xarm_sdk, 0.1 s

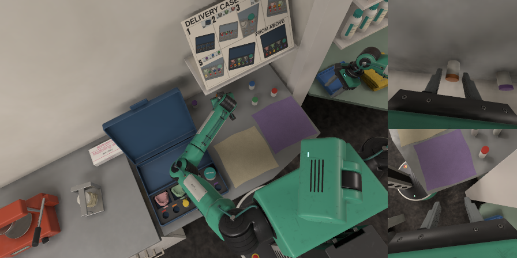R 423 -424 190, 7 42 -91, 98 -18 0, 52. L 713 2 43, 61 -9 -79, 14 99 0, 44. Base. Camera 56 272 1365, 39 -5 -92, -43 -89 -14
right.set_servo_cartesian([422.6, -423.5, 190.3, -179.9, -25.1, 79.8])
right.set_gripper_position(402)
left.set_servo_cartesian([713.0, 1.7, 43.1, -179.9, 37.8, 171.8])
left.set_gripper_position(343)
base.move(0.0, 0.0, 0.0)

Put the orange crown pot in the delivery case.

right.set_servo_cartesian([422.4, -423.5, 190.3, -179.9, -25.1, 79.8])
left.set_servo_cartesian([716.1, 1.7, 40.0, -180.2, 37.2, 171.7])
